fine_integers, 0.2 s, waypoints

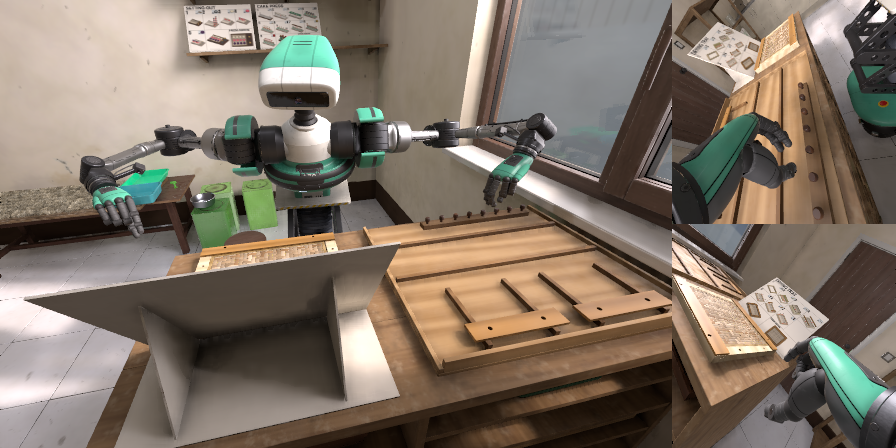R 418 -434 113, 36 32 -88, 66 58 48, 50, tips 15 2 124, 15 91 125, 6 44 74, -9 40 66, -21 40 59. L 344 537 84, 1 -1 -100, -43 90 -1, 24, tips 15 -28 124, 24 -66 125, 6 -67 125, -10 -40 66, -22 -40 59. Base. Camera 1102 19 476, -87 5 -49, 9 100 -4
41844,-43388,11307,11756,26056,6715,5042,1502,200,12430,1527,9126,12538,641,4358,7444,-948,4043,6629,-2149,3956,5941,34437,53665,8363,-6946,30580,-161,2352,1489,-2767,12447,2385,-6587,12550,615,-6650,12531,-978,-4022,6579,-2157,-3952,5908,0,0,0

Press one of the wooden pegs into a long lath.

41855,-43412,11311,11759,26060,6704,5013,1486,181,12429,1529,9143,12536,642,4359,7454,-948,4045,6642,-2136,3956,5945,32901,58989,8330,-7614,30434,34,2352,1501,-2748,12450,2389,-6602,12554,614,-6666,12537,-983,-3973,6559,-2138,-3952,5912,2,-17,-1
